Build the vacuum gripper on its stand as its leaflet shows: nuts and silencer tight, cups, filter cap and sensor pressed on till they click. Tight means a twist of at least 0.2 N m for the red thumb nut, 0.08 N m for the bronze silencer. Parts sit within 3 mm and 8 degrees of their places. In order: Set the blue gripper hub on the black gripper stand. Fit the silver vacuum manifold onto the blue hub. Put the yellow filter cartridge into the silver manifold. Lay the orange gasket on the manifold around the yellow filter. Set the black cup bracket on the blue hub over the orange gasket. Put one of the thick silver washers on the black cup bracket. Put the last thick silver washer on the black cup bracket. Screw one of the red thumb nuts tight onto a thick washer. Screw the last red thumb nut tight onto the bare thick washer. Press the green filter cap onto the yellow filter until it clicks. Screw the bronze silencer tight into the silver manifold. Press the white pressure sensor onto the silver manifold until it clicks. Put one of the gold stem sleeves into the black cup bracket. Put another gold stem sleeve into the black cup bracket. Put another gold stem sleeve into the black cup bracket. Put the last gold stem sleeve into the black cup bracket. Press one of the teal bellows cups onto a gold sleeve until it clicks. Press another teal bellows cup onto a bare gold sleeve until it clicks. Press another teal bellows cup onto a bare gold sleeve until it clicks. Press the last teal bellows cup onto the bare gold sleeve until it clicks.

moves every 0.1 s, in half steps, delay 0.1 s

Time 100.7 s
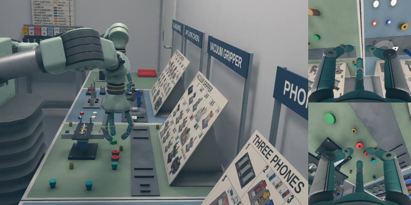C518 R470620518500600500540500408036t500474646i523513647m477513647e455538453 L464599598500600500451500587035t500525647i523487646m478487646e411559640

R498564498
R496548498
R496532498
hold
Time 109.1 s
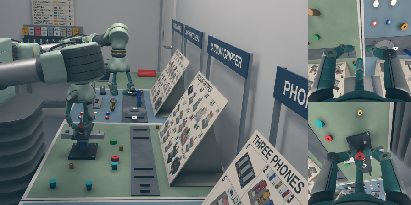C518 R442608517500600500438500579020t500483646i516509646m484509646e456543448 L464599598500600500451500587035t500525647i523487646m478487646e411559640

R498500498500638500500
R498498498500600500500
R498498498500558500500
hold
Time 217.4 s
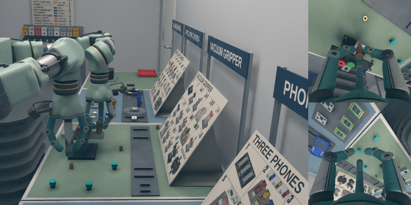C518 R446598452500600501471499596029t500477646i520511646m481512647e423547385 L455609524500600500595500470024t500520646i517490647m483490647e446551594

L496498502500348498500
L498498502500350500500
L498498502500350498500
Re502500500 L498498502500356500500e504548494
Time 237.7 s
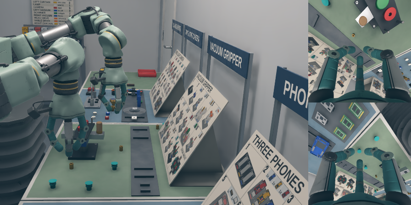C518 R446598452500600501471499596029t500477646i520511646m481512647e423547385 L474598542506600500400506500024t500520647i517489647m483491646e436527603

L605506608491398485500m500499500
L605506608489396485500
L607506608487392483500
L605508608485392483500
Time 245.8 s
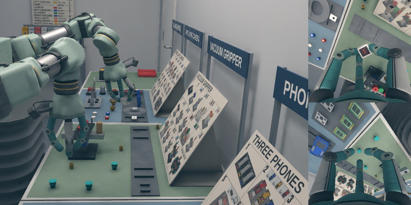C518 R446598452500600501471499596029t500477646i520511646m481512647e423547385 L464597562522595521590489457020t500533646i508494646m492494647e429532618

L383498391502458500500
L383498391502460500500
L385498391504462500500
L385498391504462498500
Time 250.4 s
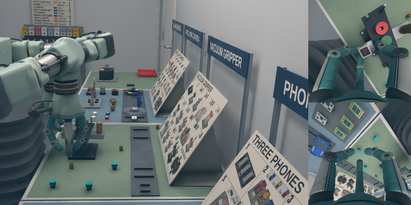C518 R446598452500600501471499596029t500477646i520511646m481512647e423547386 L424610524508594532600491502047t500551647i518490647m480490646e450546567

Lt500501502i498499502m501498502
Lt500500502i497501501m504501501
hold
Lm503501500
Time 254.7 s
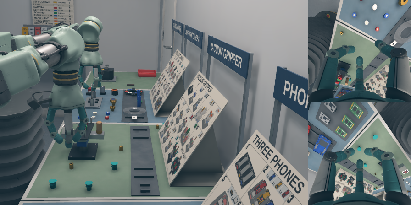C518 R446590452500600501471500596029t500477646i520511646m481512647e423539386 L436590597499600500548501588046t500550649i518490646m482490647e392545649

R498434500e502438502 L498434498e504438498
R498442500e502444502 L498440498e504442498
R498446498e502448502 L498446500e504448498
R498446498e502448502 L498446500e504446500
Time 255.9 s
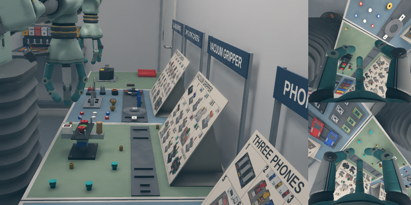C518 R446563452500600501471500596029t500477646i520511646m481512647e423513386 L437564596499600500548501588046t500550649i518490646m482490647e392519649

hold
R498488500
hold
hold
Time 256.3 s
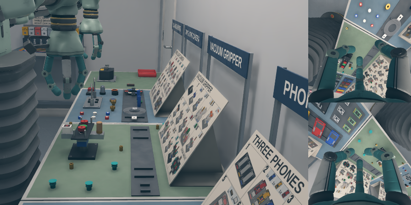C518 R446561452500600501471500596029t500477646i520511646m481512647e423509385 L436561597499600500548501588046t500550649i518490646m482490647e392515650

hold
hold
hold
L490516495t500497497i499500500m501500500
L479540491500502500500t500494497
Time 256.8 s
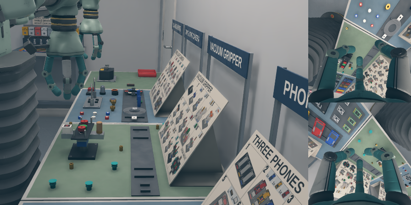C518 R446561452500600501471499596029t500477646i520511646m481512647e423509385 L436562596499600500548501588044t500548648i518490646m482490647e392515650

L467574486500512500500t500492498
L457598483500526500500t500488500
L451616479500544500500t500488500
L447624477500556498500t500488500
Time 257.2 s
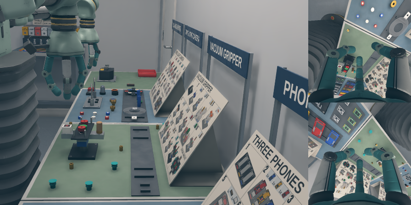C518 R446561452500600501471499596029t500477646i520511646m481512647e423509385 L431575594499600500557500582035t500537647i517490646m483490647e390521651

L444626475500566498500t500488500
L442628475500570498500t500488500
L447628477500572500500t500498499i496502499m504503498
L451628479500570500500t500491496i486508493m514508493e506550494
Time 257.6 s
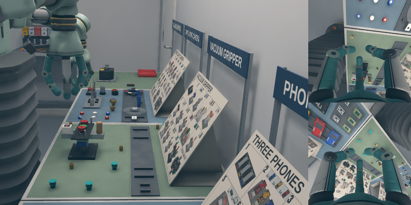C518 R446561452500600501471499596029t500477646i520511646m481512647e423509385 L423596591500600500582500557026t500524647i517490646m484490646e388529651

L453626479500564500500t500497499i498501499m502502499e510552491
L455622481498554498500t500490497i493504496m507504496e509548489
L465604484498538500500t500487495i489506493m511507493e510544491
L477580491500524498500t500504502i505497503m494497503
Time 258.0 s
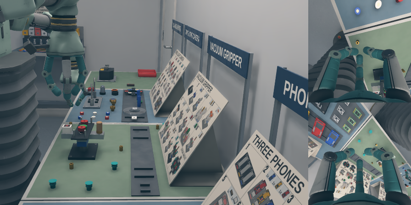C518 R446561452500600501471499596029t500477646i520511646m481512647e423509385 L416615588500600500596500529003t500514642i507496641m493496641e389537650

L488550495t500506504i511494505m489494505
L494524498i510493505m490493505
hold
L498500500500500500500m498498501
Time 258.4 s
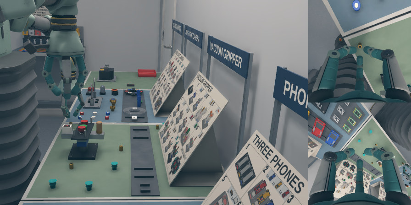C518 R446561452500600501471499596029t500477646i520511646m481512647e423509385 L415622587500600500597500524022t500520646i516490646m484491646e390540649

L498498500
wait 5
L500510500
L500524500498500500500
L500538498
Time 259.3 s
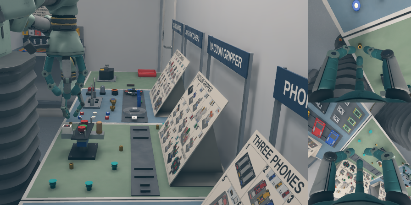C518 R446561452500600501471499596029t500477646i520511646m481512647e423509385 L415623588500600500597500524024t500520647i517490646m483490646e390541648

L498542498
L498536498
L498528500
L498516500
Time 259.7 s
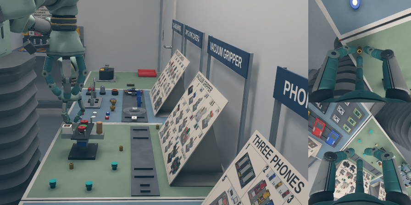C518 R446561452500600501471499596029t500477646i520511646m481512647e423509385 L416629587500600500597500524024t500520647i517490646m483490646e391544648

L498508500
hold
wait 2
Lt500496500i498502500m503502500
Lt500495500i497502500m504502500
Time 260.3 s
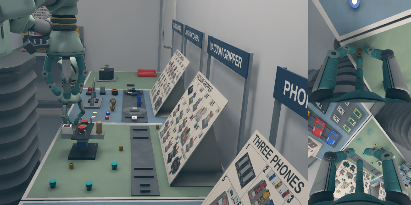C518 R446561452500600501471499596029t500477646i520511646m481512647e423509385 L416631587500600500597500524022t500519647i516490646m483490646e391544647

Lt500495500m504502500
Lt500495500i496502500m504502500
Lt500495500m504503500
Lt500495500i496502500m504503500
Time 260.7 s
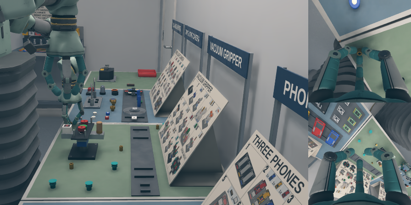C518 R446561452500600501471499596029t500477646i520511646m481512647e423509385 L416631587500600500597500524013t500513647i513492646m487493647e391544647

Lt500497500i496502500m504503500
Lt500497499i497502499m504502498
Lt500494496i492505495m509505494
Lt500489494i487508492m513507491
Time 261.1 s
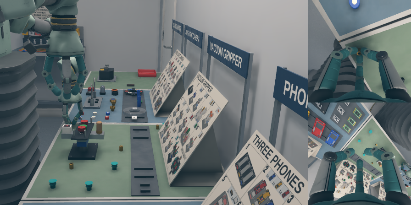C518 R446561452500600501471499596029t500477646i520511646m481512647e423509385 L416631587500600500597500524008t500511647i512493647m490494647e391544647

L500496496t500489494i487508492m513507492
L505486482i487507492
L514472463500502500500t500492496i489506493m509505495
L526452438500512500500t500494497i491505495m507504496
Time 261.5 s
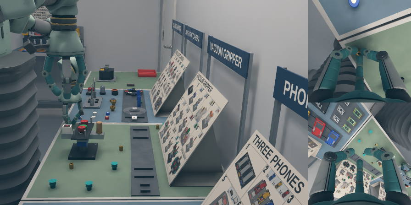C518 R446560452500600501471500596029t500477646i520511646m481512647e423509385 L417629585500600499597500523007t500510646i512494646m490495646e393545647

L537436418500524500500
L544424401500538500500e617488441
L546420393500546500500m508504496e630476426
L546418391502554500500e635466414
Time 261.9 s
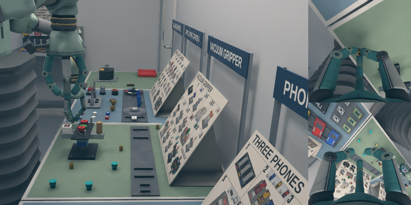C518 R446561452500600501471500596029t500477646i520511646m481512647e423509386 L423619572500600499600500508008t500510646i512494646m490494646e408544639

L545418389502558500500
L545416389500560500500
L546418391500556500500
L546424393500550500500
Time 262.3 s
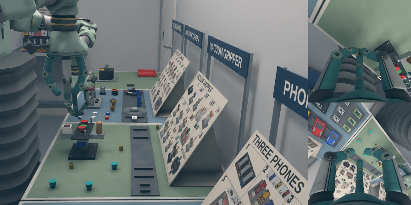C518 R446561452500600501471499596029t500477646i520511646m481512647e423509385 L431605553500600500596500473008t500510646i512494646m490494646e427537624

L542436399500542500500
L531466422500530500500
L521494449498518500500
L509510475
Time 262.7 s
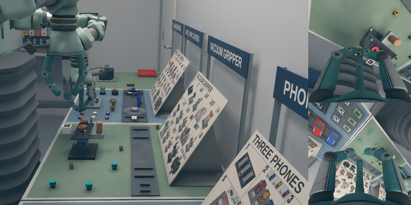C518 R446561452500600501471499596029t500477646i520511646m481512647e423509385 L436600541500600500591501459008t500510646i512494646m490494646e438532610

hold
hold
hold
hold
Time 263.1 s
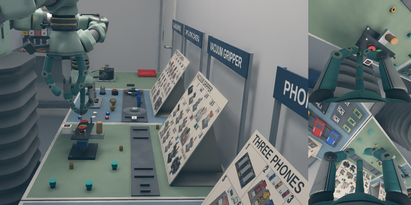C518 R446561452500600501471499596029t500477646i520511646m481512647e423509385 L437601540500600500591500458008t500510646i512494646m490494646e438533609

hold
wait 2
L496498504
hold
hold
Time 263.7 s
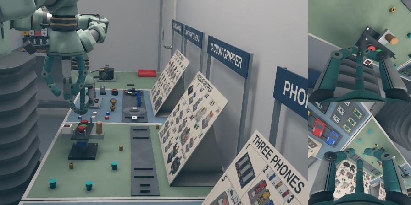C518 R446561452500600501471499596029t500477646i520511646m481512647e423509385 L437601540500600500591500458008t500510646i512494646m490494646e438533610

hold
L498498502i490505494m508503496
hold
hold
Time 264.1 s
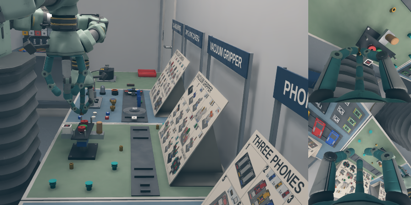C518 R446561452500600501471499596029t500477646i520511646m481512647e423509385 L437601540500600500591500458008t500510646i512494646m490494646e438533610

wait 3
L498500500
L496504498502500500500
L496508496
L496510496
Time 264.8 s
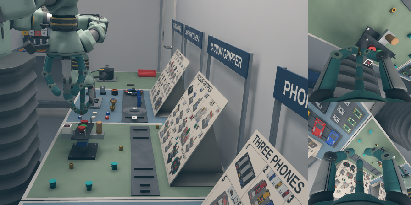C518 R446561452500600501471499596029t500477646i520511646m481512647e423509385 L437602540500600500591500458008t500510646i512494646m490494646e439534609

L498512498
L498514500
L498514502
L498514502
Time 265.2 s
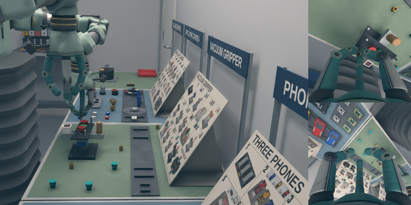C518 R446561452500600501471499596029t500477646i520511646m481512647e423509385 L437604539500600501591501458008t500510646i512494646m490494646e439535608

L496514502
L496514502
L496514502
L498514502
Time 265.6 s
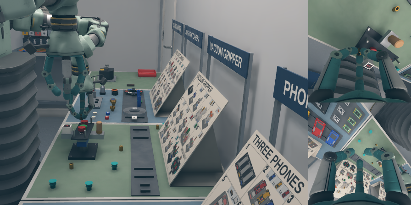C518 R446561452500600501471499596029t500477646i520511646m481512647e423509385 L437606540500600500591501458008t500510646i512494646m490494646e438537608

L498514502
L498514502
hold
hold
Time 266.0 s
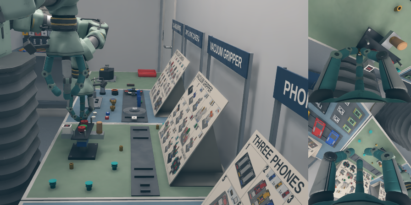C518 R446561452500600501471499596029t500477646i520511646m481512647e423509385 L437609540500600501591501458008t500510646i512494646m490494646e438538608

hold
hold
Lt501494497i491504495m506503497
Lt500498499i496502498m502501499
Lt500501500i501500500m499500500
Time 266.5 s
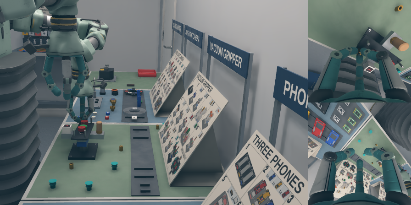C518 R446561452500600501471499596029t500477646i520511646m481512647e423509385 L437609540500600500591501458008t500510646i512493646m490494646e438539608

Lt500502500i502499500m499499500
Lt500503500i503499500m498498500
Lt500503500i502499500m498498500
hold
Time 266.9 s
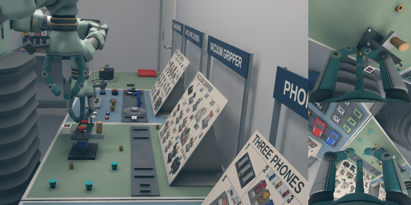C518 R446561452500600501471499596029t500477646i520511646m481512647e423509385 L437609540500600500591501458013t500513646i514492646m488493646e438539608

Lt500503500i499500500
Li499500500m499500500
L498480500m499500500
L500458504500498500500i500500501m499500500
L521440517500484498500
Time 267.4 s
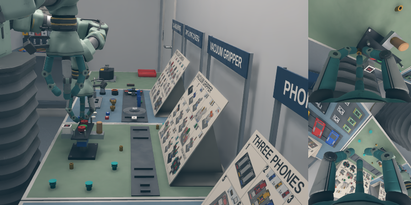C518 R446561452500600501471499596029t500477646i520511646m481512647e423509385 L437608540500600500591501458017t500517646i514492646m486492646e438537609

L548436535500468498500i501500500
L578458557500446500500
L600484570500430500500
L611508580498416500500
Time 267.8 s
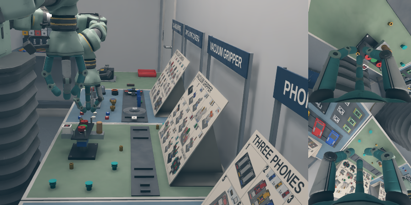C518 R446561452500600501471499596029t500477646i520511646m481512647e423509385 L446600546500600500598500479018t500517646i515492646m486492646e435532615

L615522581500408500500
L615526583500400498500
L615526581500396498500
L613526581500392498500
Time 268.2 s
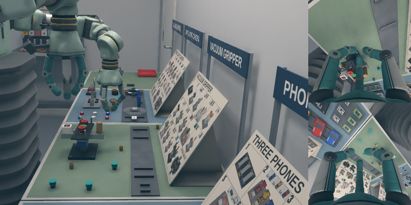C518 R446561452500600501471499596029t500477646i520511646m481512647e423509385 L465604559499600500595501530018t500517646i515492646m486492646e431536620

L615526581500390498500
L615526581500392498500
L615528581502394498500
L615526581502398498500
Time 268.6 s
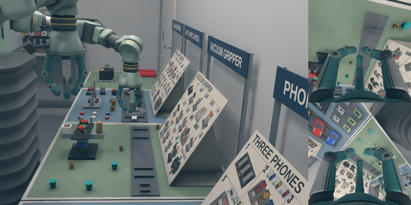C518 R446561452500600501471499596029t500477646i520511646m481512647e423509385 L483608571500600499563501578018t500517646i515492646m486492646e431540618

L613528579502404498500
L609534576500414498500
L600544570500428498500
L575552554500446498500
